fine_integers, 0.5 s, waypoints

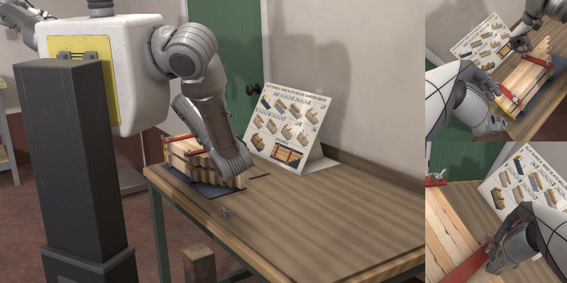R 577 29 160, 0 -1 -100, 100 -7 0, 5, tips 17 36 122, 19 67 123, 7 48 69, -11 46 62. L 521 339 315, -7 -7 -100, -66 75 0, 40, tips 14 -23 135, 24 -79 136, 6 -79 135, -11 -79 132. Base. Camera -868 -929 716, 79 54 -31, 54 -84 -8
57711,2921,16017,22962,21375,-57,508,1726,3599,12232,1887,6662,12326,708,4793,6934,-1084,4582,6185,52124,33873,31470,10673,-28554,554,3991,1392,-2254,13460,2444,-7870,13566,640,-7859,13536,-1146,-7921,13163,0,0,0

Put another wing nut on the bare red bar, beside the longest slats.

57725,2972,15204,22963,21368,-481,162,1726,3851,12130,1888,6461,12225,707,4784,7295,-1083,4471,6428,52150,33975,31435,10673,-28539,568,4031,1357,-2245,13432,2443,-7861,13611,628,-7806,13542,-1145,-7923,13160,-10,-19,-2
